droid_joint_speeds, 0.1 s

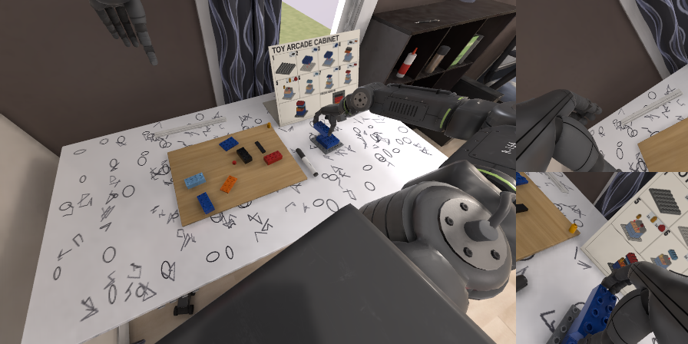R joints 104 96 -122 92 91 -35 -3, 439 -547 790, -1 2 -100, 100 -2 -1, 57, tips 12 5 105, 20 74 105, 5 74 105, -8 35 47, -18 35 43. L joints 125 1 -99 68 91 -81 67, 562 -82 1120, 0 0 -100, -100 0 0, 81, tips 13 10 103, 18 -89 104, 3 -90 105, -11 -90 102, -24 -88 86. Torso joints 620. Base. Head -33 55. Camera 114 -42 1280, 48 -32 -82, -55 -84 0

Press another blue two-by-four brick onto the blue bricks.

[-0.06, -0.01, -0.08, -0.31, 0.47, 0.09, -0.56, 0.48, 0.000, 0.000, 0.000, 0.000, 0.000, 0.000, 0.000, 0.000, 0.000, 0.000, 0.000, 0.000, 0.000, 0.000, 0.000, 0.00, 0.00, 0.00, -0.01, 0.00, 0.00, 0.00, 0.00, 0.000, 0.000, 0.000, 0.000, 0.000, 0.000, 0.000, 0.000, 0.000, 0.000, 0.000, 0.000, 0.000, 0.000, 0.000, 0.000, 0.000, 0.000, 0.00, 0.00, 0.00]
